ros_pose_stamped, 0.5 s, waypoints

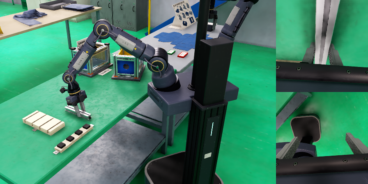R 333 -294 351, 0 0 -100, 0 -100 0, 110. L 140 634 22, -21 -15 -97, 57 -82 0, 30. Base. Camera -1194 837 888, 81 -33 -49, -38 -92 0
right_pose: {position: {x: 0.3325, y: -0.2945, z: 0.3514}, orientation: {x: 1.000, y: 0.000, z: -0.001, w: 0.000}}
right_gripper: {position: 0.1100}
left_pose: {position: {x: 0.1397, y: 0.6344, z: 0.0221}, orientation: {x: 0.946, y: 0.295, z: -0.124, w: 0.038}}
left_gripper: {position: 0.0296}
base: {forward: 0.0000, left: 0.0000, turn_left: 0.000}

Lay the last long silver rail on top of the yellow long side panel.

left_pose: {position: {x: 0.1609, y: 0.6202, z: 0.0671}, orientation: {x: 0.946, y: 0.295, z: -0.126, w: 0.037}}
left_gripper: {position: 0.0197}
base: {forward: 0.0001, left: 0.0000, turn_left: 0.000}
